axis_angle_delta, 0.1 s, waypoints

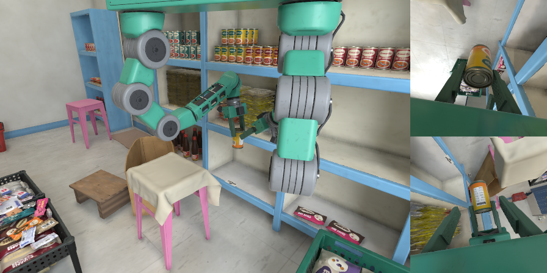R 291 -58 627, 37 67 -64, -87 49 0, 84. L 320 -2 607, -13 -23 -97, 87 -49 0, 52. Base. Camera -695 -248 1028, 85 35 -38, 37 -93 -1

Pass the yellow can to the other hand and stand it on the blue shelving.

right position: 0.7 1.3 -1.1; rotation: 0.98 -0.20 0.03 0.7
left position: 0.1 0.0 0.0; rotation: 0.33 -0.30 0.89 0.6; gripper: 4.0
base: 0.0 0.0 0.0
